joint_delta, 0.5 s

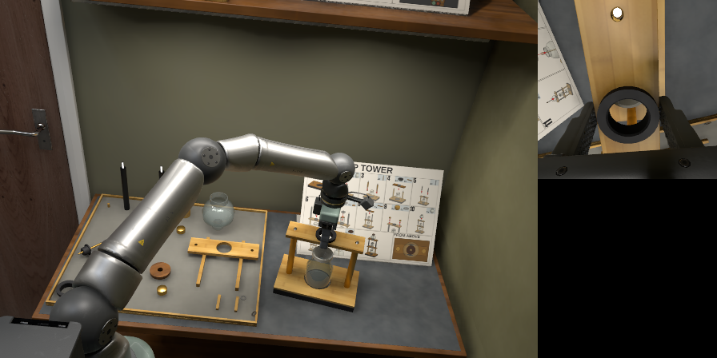R joints 23 63 -49 63 45 71 33, 505 -479 974, 0 0 -100, -98 20 0, 59. Torso joints 586. Base. Camera -553 -290 1910, 81 -2 -59, 4 -100 8

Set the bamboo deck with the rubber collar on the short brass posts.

R500503503503502495499490 B500500500
